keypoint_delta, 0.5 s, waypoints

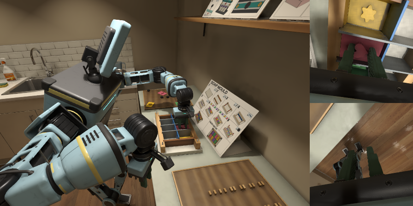R -50 474 328, 0 100 0, -38 0 -92, 22. L 139 589 748, 0 100 0, -100 0 -9, 26. Base. Camera 674, -2 49 87, 100 4 0

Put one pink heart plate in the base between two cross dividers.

R500500500500500500500500500 L500512500526499502474499498 B500500500
